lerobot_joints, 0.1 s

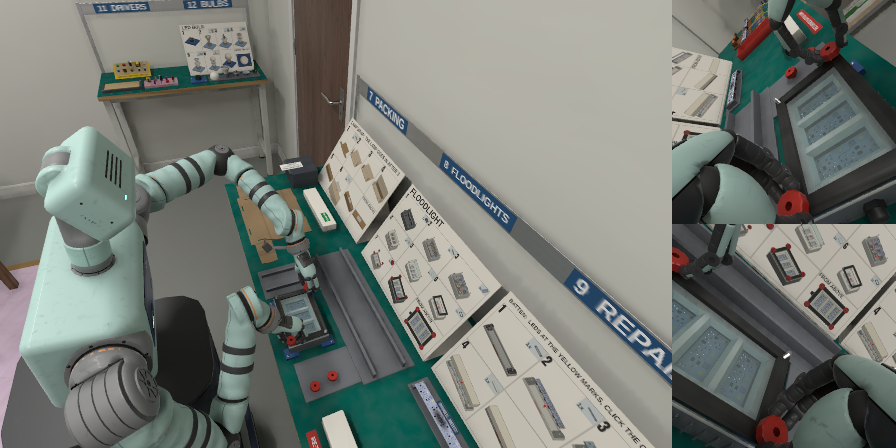R joints 25 6 -38 130 53 -161 121, 382 -71 58, -1 2 -100, 97 -25 -1, 19, tips 12 22 104, 17 54 105, 3 54 105. L joints 80 57 -83 106 98 -43 2, 474 79 57, 0 2 -100, -30 95 1, 18, tips 14 -25 104, 18 -55 105, 3 -56 105. Torso joints 225. Base. Camera 268 -572 920, 30 68 -67, 93 -38 4
{"right_j1.pos": 24.8, "right_j2.pos": 6.3, "right_j3.pos": -38.4, "right_j4.pos": 130.0, "right_j5.pos": 53.1, "right_j6.pos": -161.0, "right_j7.pos": 121.1, "right_grip.pos": 23, "right_thumb_x.pos": 11.6, "right_thumb_y.pos": 22.4, "right_thumb_z.pos": 104.2, "right_index_x.pos": 17.3, "right_index_y.pos": 53.9, "right_index_z.pos": 105.0, "right_middle_x.pos": 3.2, "right_middle_y.pos": 53.8, "right_middle_z.pos": 105.1, "left_j1.pos": 79.9, "left_j2.pos": 57.4, "left_j3.pos": -83.1, "left_j4.pos": 106.2, "left_j5.pos": 98.3, "left_j6.pos": -43.5, "left_j7.pos": 2.3, "left_grip.pos": 22, "left_thumb_x.pos": 13.7, "left_thumb_y.pos": -25.2, "left_thumb_z.pos": 103.7, "left_index_x.pos": 18.0, "left_index_y.pos": -54.9, "left_index_z.pos": 105.0, "left_middle_x.pos": 2.8, "left_middle_y.pos": -56.5, "left_middle_z.pos": 105.4, "t1.pos": 224.7, "forward.pos": 0.0, "left.pos": 0.0, "turn_left.pos": 0.0}

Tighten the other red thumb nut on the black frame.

{"right_j1.pos": 23.4, "right_j2.pos": 3.4, "right_j3.pos": -37.9, "right_j4.pos": 129.0, "right_j5.pos": 47.6, "right_j6.pos": -160.1, "right_j7.pos": 117.6, "right_grip.pos": 22, "right_thumb_x.pos": 12.2, "right_thumb_y.pos": 23.3, "right_thumb_z.pos": 104.2, "right_index_x.pos": 17.3, "right_index_y.pos": 55.6, "right_index_z.pos": 105.0, "right_middle_x.pos": 3.2, "right_middle_y.pos": 54.9, "right_middle_z.pos": 105.1, "left_j1.pos": 77.3, "left_j2.pos": 52.2, "left_j3.pos": -77.0, "left_j4.pos": 94.0, "left_j5.pos": 127.6, "left_j6.pos": -60.5, "left_j7.pos": -36.9, "left_grip.pos": 4, "left_thumb_x.pos": 13.7, "left_thumb_y.pos": -32.1, "left_thumb_z.pos": 101.9, "left_index_x.pos": 17.5, "left_index_y.pos": -48.5, "left_index_z.pos": 103.3, "left_middle_x.pos": 3.9, "left_middle_y.pos": -51.5, "left_middle_z.pos": 104.3, "t1.pos": 225.1, "forward.pos": 0.0, "left.pos": 0.2, "turn_left.pos": 0.0}
